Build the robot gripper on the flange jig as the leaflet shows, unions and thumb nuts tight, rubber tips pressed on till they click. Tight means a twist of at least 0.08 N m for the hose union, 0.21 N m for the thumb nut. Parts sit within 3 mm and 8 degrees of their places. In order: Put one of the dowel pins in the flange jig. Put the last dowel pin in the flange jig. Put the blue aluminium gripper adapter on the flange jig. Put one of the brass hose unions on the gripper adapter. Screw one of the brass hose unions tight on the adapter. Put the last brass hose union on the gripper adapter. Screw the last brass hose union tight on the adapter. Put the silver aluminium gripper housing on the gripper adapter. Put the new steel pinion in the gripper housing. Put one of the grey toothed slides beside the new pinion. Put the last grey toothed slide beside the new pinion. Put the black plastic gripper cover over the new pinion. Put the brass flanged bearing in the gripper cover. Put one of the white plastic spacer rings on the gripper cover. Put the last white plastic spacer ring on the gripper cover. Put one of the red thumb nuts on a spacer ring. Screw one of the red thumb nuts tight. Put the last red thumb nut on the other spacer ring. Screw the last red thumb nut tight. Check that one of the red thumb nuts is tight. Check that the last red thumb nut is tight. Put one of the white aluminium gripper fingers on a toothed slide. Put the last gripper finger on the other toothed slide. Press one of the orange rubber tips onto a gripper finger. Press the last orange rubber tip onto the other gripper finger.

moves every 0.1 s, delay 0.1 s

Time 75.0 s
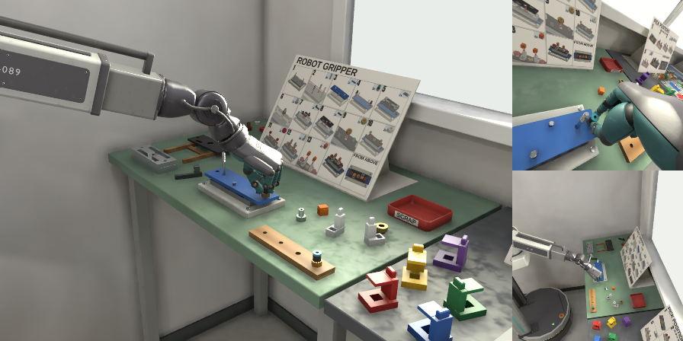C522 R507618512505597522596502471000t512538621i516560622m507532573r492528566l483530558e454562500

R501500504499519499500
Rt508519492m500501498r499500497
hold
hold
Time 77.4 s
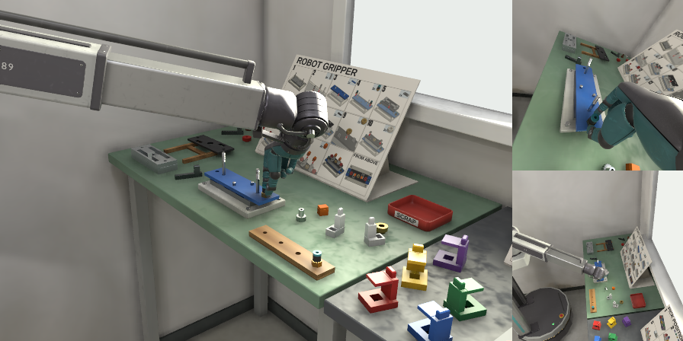C522 R508617513478597497488500599005t515530622i516565622m507535583r491531578l482532569e502564484

hold
R500501501
R499501501
hold
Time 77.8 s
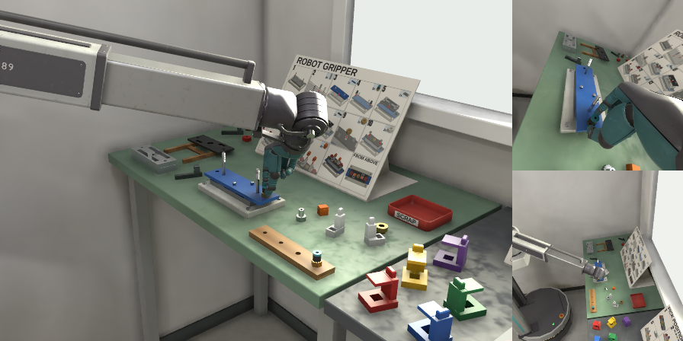C522 R508618513477597497488500599006t515530622i516565622m507537586r491532578l482532570e502564484

hold
hold
R501499500500501500500t500503500i499501500
Rt500505500i500498500
Rt500505500i501494499
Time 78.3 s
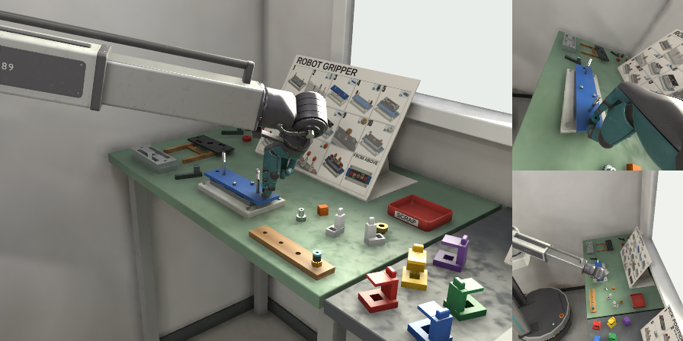C522 R508617513477597497488500599004t515532622i515565623m507537586r491532578l482532570e502564483

R500500501500502500500t500503500i501496500
R500500500500508500500t501505498m500499499r500499498l501500500
R500500500500517500500t501513495i501490498m500498496r500499496l501499497
R499500499500533500500t503520491i503481494l501499496
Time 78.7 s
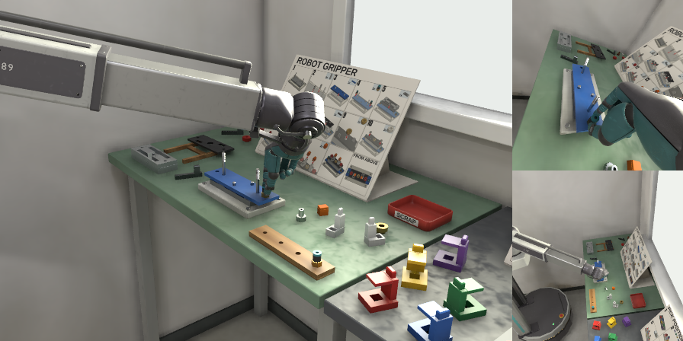C522 R508618513477597500501500600000t515536621i516562622m507536585r491531577l482532569e499564482

R499500499499548500500m500498496r500499496l502499496
R498500499499556500500t504522491i503479493m500498496r500499496l502500496
R497500499500556499500m500499496r500499496l501500496
R497500499500554499500m500499496r500499496l501499496
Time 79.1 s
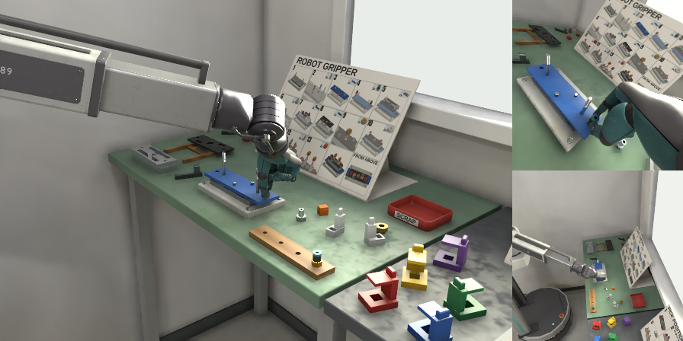C522 R508618513484597517577501564000t513538621i516561622m507534579r492530572l483531562e476563479

R497501500499553499500i504481494m500499496r500499496l500499496
R497501501499548499500t506519493i503482495m500499496r500499496
R497501501499543499500t506517493i502483495m500499496r500499496l500500498
R498501502499540499500t506515494i500484495m500499496r500500496l501501498
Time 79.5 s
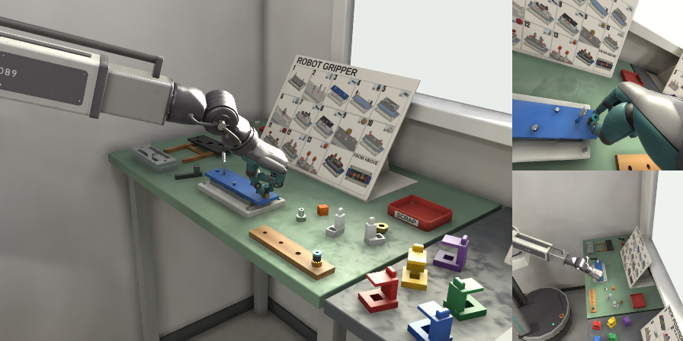C522 R507618512496597523600502508000t513538621i517561622m507533575r492529568l483530559e458562489

R498501503499541499500t506514495i501487496m500499496r500500496
R499501503499543499500t506513495i502489497m500500497r500500496l500501499
R499500503498536499500t505511497i501491498m500500497
R500500503498519499500r500500497
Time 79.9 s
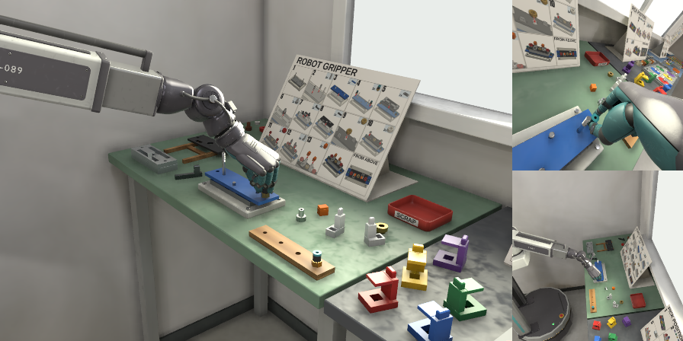C522 R507617513510597521588501452000t514537622i516561622m507532571r492528565l483531556e454562503

Rt505511496i501492498
R501501501t505510496
Ri501492498
R501500501500498500500t503505498i501495499r500500499
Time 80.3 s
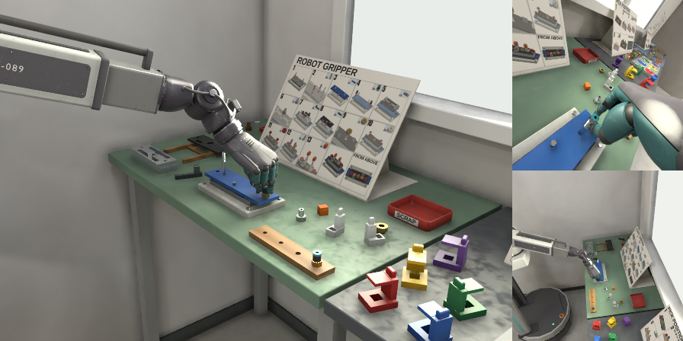C522 R506617513512597519586500448000t514537622i516562622m507532570r492528564l483531556e453562505

R501500501500495500500t500501500i500499500r499500500l500500501
R502500501500487500500t500499500i500499500r499500500l501500500
R502501501500473501500t500499500i499500500r500500499l501500500
R502501500500462501500t500499500i500501500r501500500l501500500
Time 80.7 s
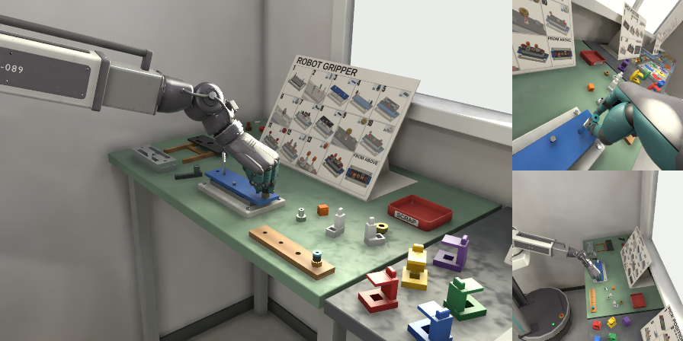C522 R507618513506597521595501468000t514536622i516563622m507532570r492528565l483531556e454562499

R503500499500459500500t500499500l500500501
R503500499500459499500t500496500i499504500l500500501
R503500500501459500500t500495500m500501507r499500503l500499505
R503500501501454500500t501496500i500502500m500501506r499502506l500500509
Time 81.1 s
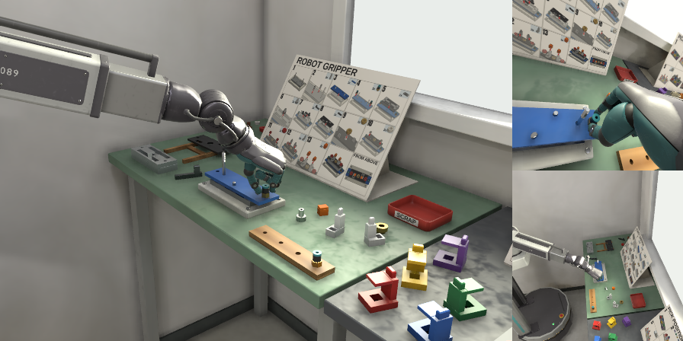C522 R507618513493598521596501527002t514532622i515567623m507532572r492528566l483531558e461562486

R503499502501446500500i500499500m500502511r499502508l500500506
R503499503501442501500t501499500m500502506r500501505l499501508
R503500503501441501500r500500505
R503500503501440501500m499502506r500501503l500501505
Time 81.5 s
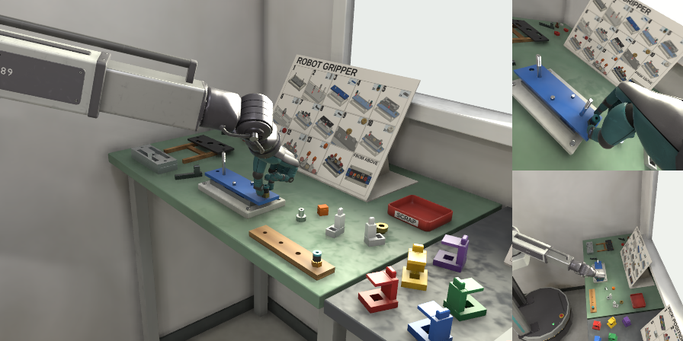C522 R508618513481598509546501589005t515530622i515566623m507534581r492530575l482531567e484563479

R501499503501441502500r500501502
R501499502501458502500r500501501l500501502
R501499502500481502500l500501502
hold
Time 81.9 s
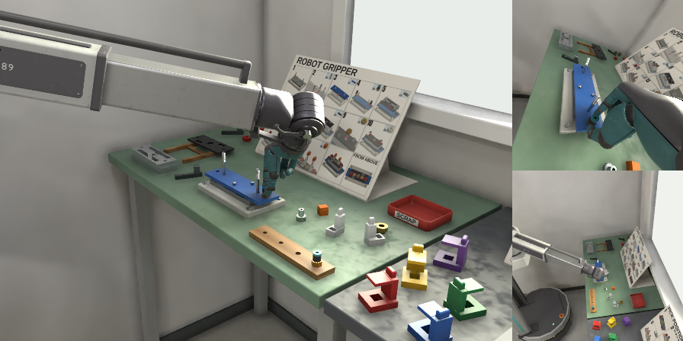C522 R508617513478598497488500599006t515530622i515566623m506536586r492531578l482532570e502564484

hold
R500501500t500501500i500499500
R500501500500501500500t500504500i501496499
Rt500505500i501495499
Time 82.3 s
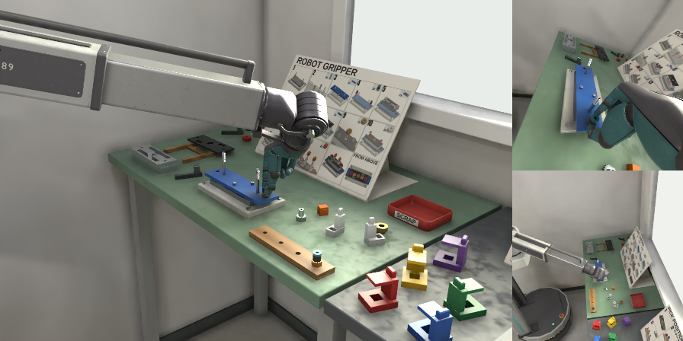C522 R508618513477597497488500599004t515531622i516564622m506536586r492531578l482532570e502564484

R500500500500502500500t500505500i500499500
R500500500500508500500t500500499i499505501
R500500499500517500500t501506498i500499500m500500499r500500499l501500499
R499501499500533500500t502516494i502486497m501499496r500499496l501499497
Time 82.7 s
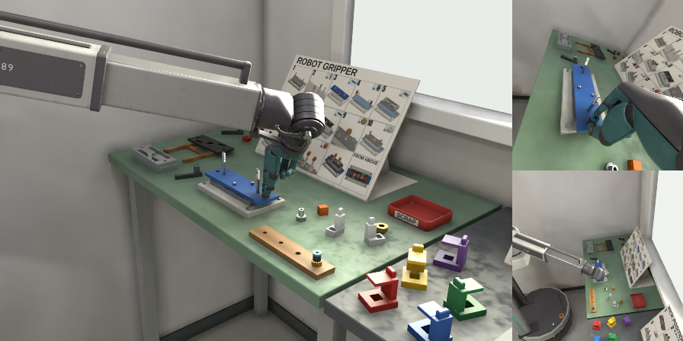C522 R508618513477597501507500600000t515536621i516563622m506536586r492531577l482532570e499564481

R499501499500548500500t503522491i504478494m501498496l502499496
R498500499500556500500i503481494m500498496r500499496l502499496
R497500499499556499500t504523491i503480494m500498496r500499496l502500496
R497500500499554499500t505522491i502481494m500499496r500499496l501499496
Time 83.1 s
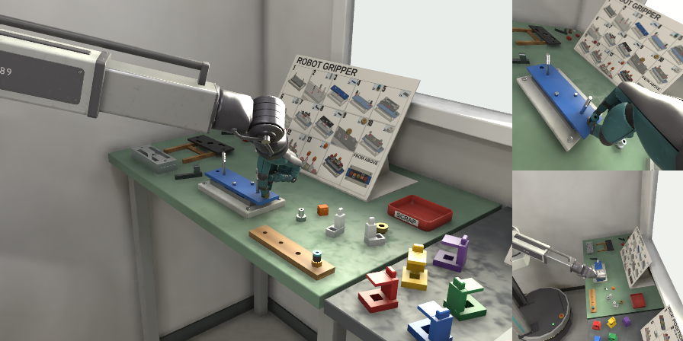C522 R508618512482597515570501572000t514538621i517561622m506534581r492530573l483531565e476563479

R497501500499552499500t505520492i502482494m500499496r500499496l501499496
R497501501499549499500t506518493i501485495m500499496r500499496l501499496
R497501502499544499500t505516494i501488497m500499496r500499496
R497501502500541499500t504514495i501490497m500499496r500499496
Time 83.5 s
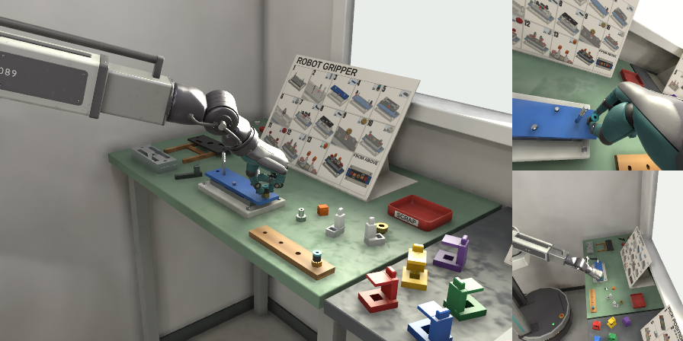C522 R507618512496597522600502508000t514537621i516561622m506533576r492529569l484530560e459562489

R498501503499541499500t504513495i501491497m500499496r500499496l500501499
R499501503499542499500i501490498m500499496r500500496l500501499
R500500503499535499500t505517493i503483495m500500497
R501500502499520499500t505521491i503479494l500501500
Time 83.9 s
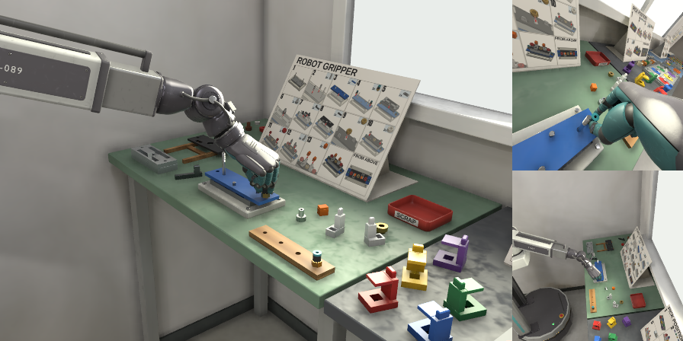C522 R506618513510597521588501453000t514538621i516562622m507532572r492528566l483530557e453562503

Rm500501498r499500497
Ri503481494
Rt505518492i502485496
R502501501499498500500t503510496i501492498r500500499l501500500
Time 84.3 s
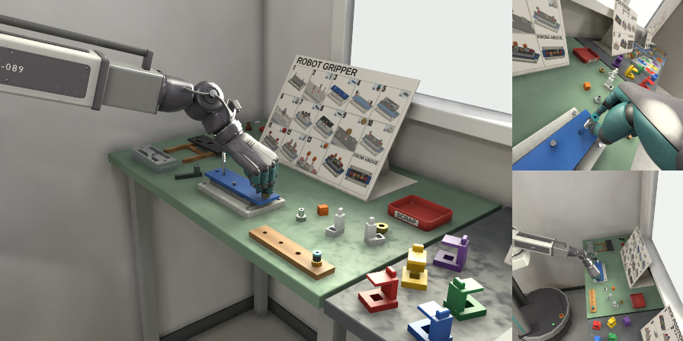C522 R506618513511597520586501448000t514538622i516561622m507533570r492528564l483531557e453562504

R502500501499495500500t500501500i500499500m500500501r501500500l500500501
R502500501499487500500t500499500i500501500l500500501
R502501501500473501500
R502502501500462501500r499500500
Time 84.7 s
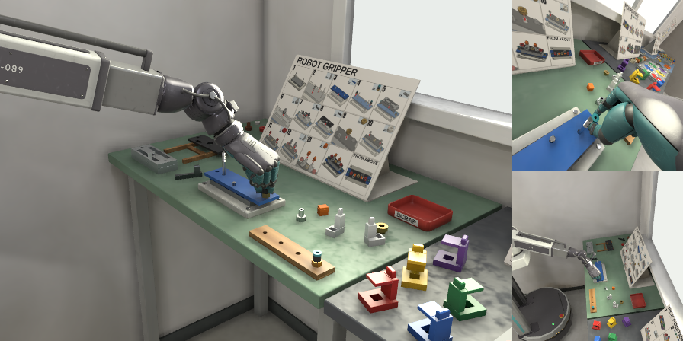C522 R507618513504598522597501474000t514536622i516563622m507533571r493528565l483531557e454562499

R503501500500459500500t500499500i500499500
R503500500501458500500t500496499i499503500
R503499500501459500500t500493500i499504501m500501507r500500504l500500505
R503499501501453500500m500502507r500502509l500500508
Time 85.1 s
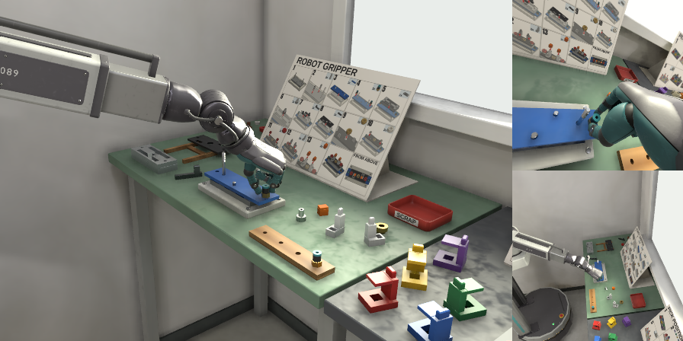C522 R507618513493598521596501527002t514532621i515566623m507533573r492528566l482531558e462562486

R503500501501446500500t501497500i500501500m500502509l500500506
R504500502502442500500t501500500i500499500m500502505r499501505l500500506
R504499503502440501500r499501505l500501506
R503499503501440501500i500499500m500501503r500501503l500501502
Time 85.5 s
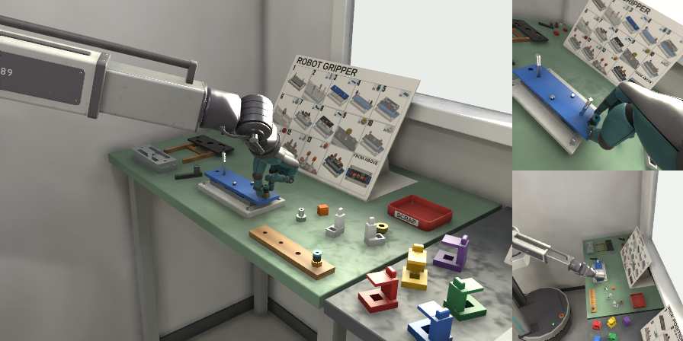C522 R508618513481598510546501589006t515529622i515566623m507535581r491530576l482531567e484563478

R502500503501441501500m500501506r500501502l500501502
R501500503501457502500l500501502
R501499502500481502500l500501503
hold
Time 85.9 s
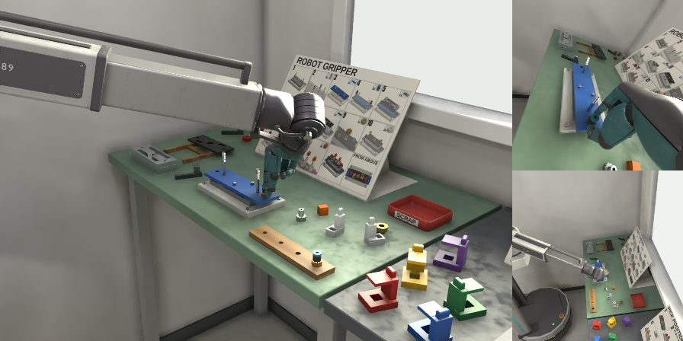C522 R508618513478597497488500599006t515530622i515566623m507536587r491531578l482532570e502564483

hold
Ri500499500
R499500501t500503500i501496499
Rt500504500i501495499
R500500501500502500500t500504500i500499500
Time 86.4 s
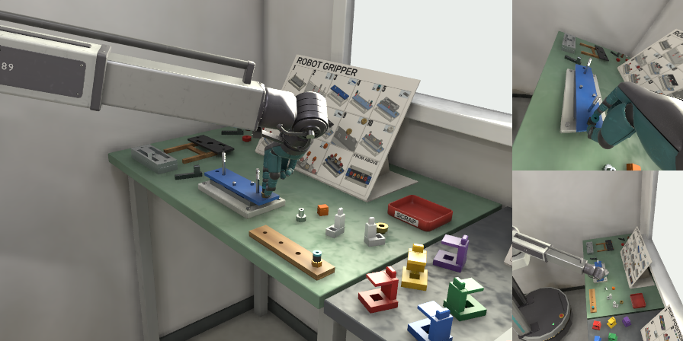C522 R508618513477597497489500599002t515533622i516562622m507536587r491531578l482532570e502564484

R500500500500508500500t500504500i499506501
R500500499500518500500t500504500i499507501
R499501499500534500500t500505499i500497500m500500499
R498501499499548500500t501512495i502485497m500499496r500499496l501499497
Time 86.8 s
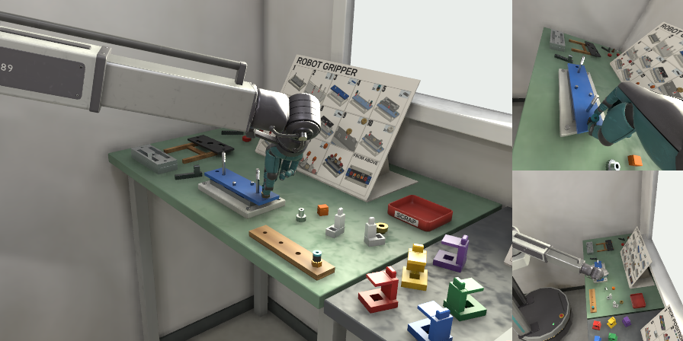C522 R508618513477597506526500597000t514536622i515564623m507536586r491531578l482532570e495564480

R498500499499554499500t503520491i504477494m500498496l502499496
R497500499500556499500t504520491i503481494m500498496r500499496
R497500500500554499500t505521491i503480493m500498496r500499496l502500496
R497500501499552499500m500498496r500499496l501499496
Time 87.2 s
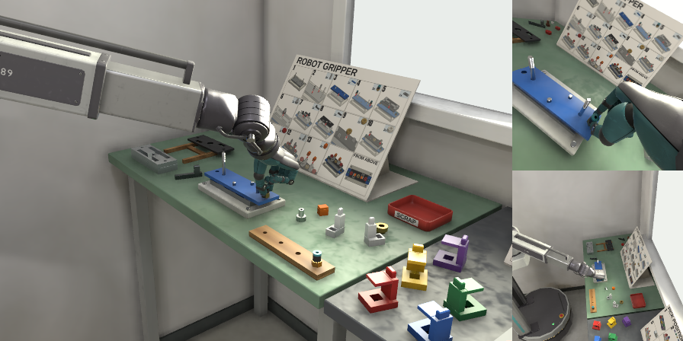C522 R507618512486597518582501557000t512538621i516561622m507534582r492530574l483531565e470563480

R497500501499548499500t506521491m500499496r500499496l501499496
R497500502499544499500i503481494m500499496r500499496l501499496
R497500502499541499500t507521491m500499496r500499496l501500497
R498500503499541499500m500499496r500499496l500500497
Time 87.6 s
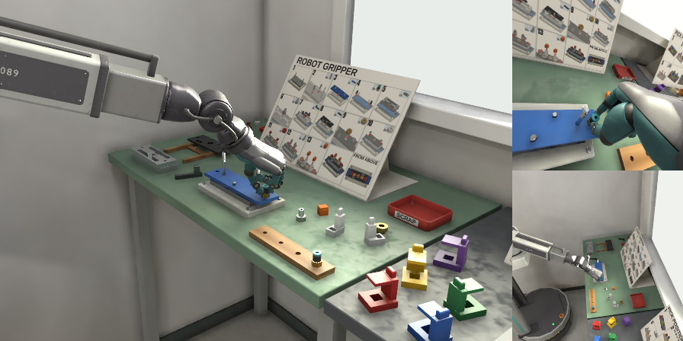C522 R507618512500597523600502493000t512539621i516562622m507533577r492529569l484530560e456562492

R499500503499542499500t507519491m500499496r500499496
R500500503499535499500t506517493i503482495m500499496r500500496l500501498
R501500503499519499500t506516493i503483495m500499496
R501500502t506515494i502485496m500500497r500500497
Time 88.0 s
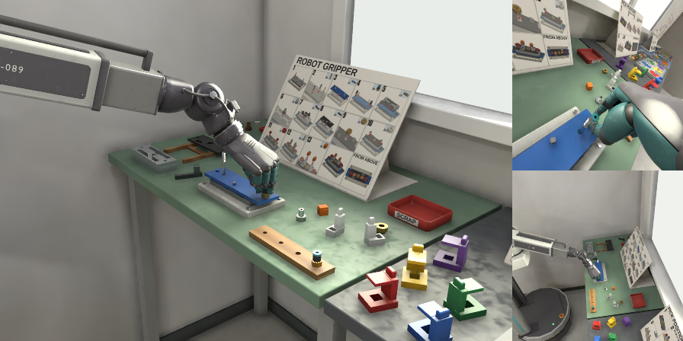C522 R507618513511597520586501449000t513538621i516561622m507532573r492528566l483531557e454562504

Rt506514495i501487497m500500497r500500497
Rt506513495i501488497
R501500502499499500500t503507498i501494499m500500499r500500499
R501500502500496500500t500501500i500499500m500500501r500500501
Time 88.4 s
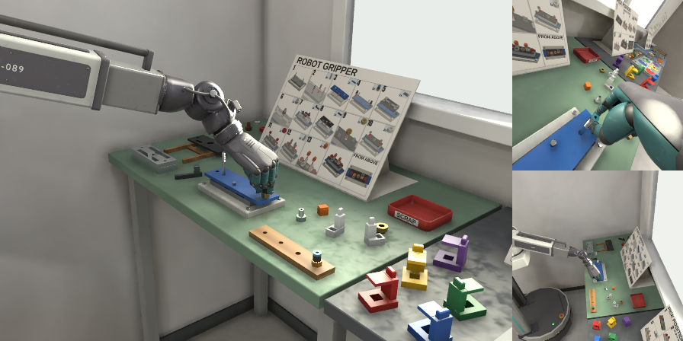C522 R507618513511597519586500449000t513538621i516561622m507532570r492528564l483531556e454562505

R502500501500487500500t500500499i500501500
R502500501500472501500t501500500
R502500501500462501500t501500499i500501500
R503500499500459500500t501499500
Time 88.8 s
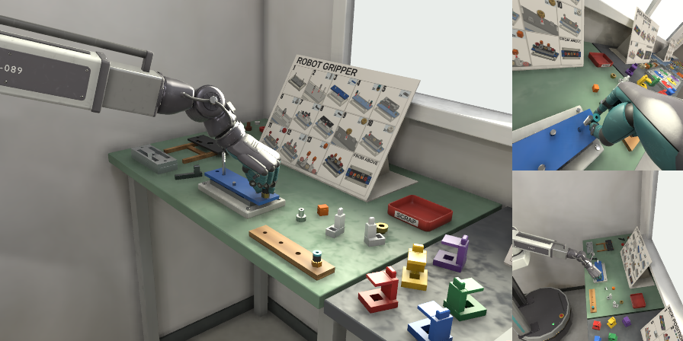C522 R507618513502598522598502483000t513536621i516564622m507532571r492528565l483531557e455562496

R503500499501459499500t500496500i499503501
R503500500501459499500t500495500i500504501
R503500501501454500500i500502500m500500502r500500501l500500501
R503500502501447501500t501497500m500500506r500500504l500499505
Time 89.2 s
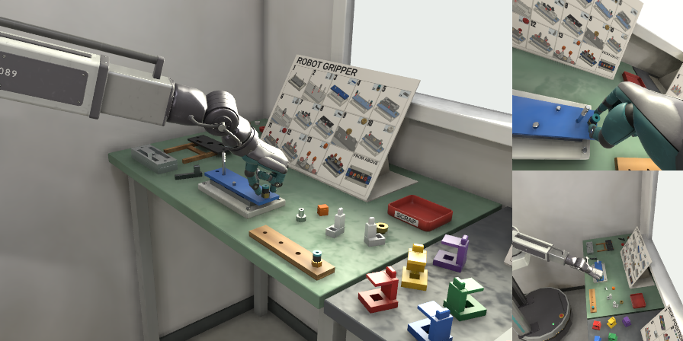C522 R507618513490598519590501543003t513531621i516567623m507532572r492528566l483531557e465563483

R503499502501442501500i500499500m500502510r499502509l499500509
R502500502501441501500t502499501m500502507l500500506
R502500503501440501500m500501504r499501504
R502500504501440501500m499503506r500501503l500501502
